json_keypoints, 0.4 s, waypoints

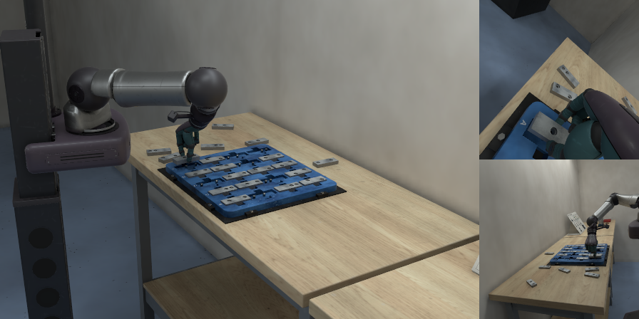R 347 194 50, 0 0 -100, -30 96 0, 12, tips 16 27 123, 15 65 125, 6 43 69, -10 40 63, -18 34 62. Base. Camera -11 -1737 810, 25 90 -37, 96 -26 0
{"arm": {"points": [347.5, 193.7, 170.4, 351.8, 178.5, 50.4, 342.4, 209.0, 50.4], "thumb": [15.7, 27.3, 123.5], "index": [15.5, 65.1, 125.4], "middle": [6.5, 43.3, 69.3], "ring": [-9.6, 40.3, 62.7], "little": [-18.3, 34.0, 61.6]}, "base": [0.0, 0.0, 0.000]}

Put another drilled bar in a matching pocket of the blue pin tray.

{"arm": {"points": [349.6, 188.8, 164.1, 351.8, 179.0, 44.1, 346.4, 198.3, 44.1], "thumb": [20.4, 66.7, 104.1], "index": [23.7, 22.5, 101.4], "middle": [6.4, 43.2, 69.8], "ring": [-9.8, 40.4, 62.1], "little": [-17.1, 34.2, 61.9]}, "base": [0.0, 0.1, 0.000]}
